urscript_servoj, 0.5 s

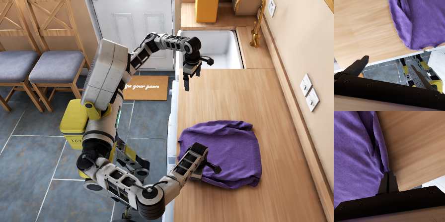R joints 107 36 -115 99 -82 75 -106, 464 -164 950, 4 -4 -100, -25 -97 3, 3. L joints 113 50 -86 94 106 -108 19, 442 251 1152, 4 -3 -100, -47 -88 0, 110. Torso joints 417. Base. Camera 387 -644 1998, -6 64 -77, 100 4 -4
servoj([1.8601, 0.6255, -1.9992, 1.7256, -1.4302, 1.3042, -1.8539]) # right
rq_move(249) # right
servoj([1.9756, 0.8805, -1.4930, 1.6391, 1.8562, -1.8857, 0.3292]) # left
rq_move(0) # left
set_torso([0.417])
set_base([0.000, 0.000, 0.0000])

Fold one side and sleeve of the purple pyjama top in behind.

servoj([1.9215, 0.4572, -1.9693, 1.6629, -1.3801, 1.4265, -1.8761]) # right
rq_move(255) # right
servoj([1.9953, 0.9271, -1.5199, 1.6208, 1.8528, -1.8941, 0.1879]) # left
set_base([0.000, 0.000, 0.0003])
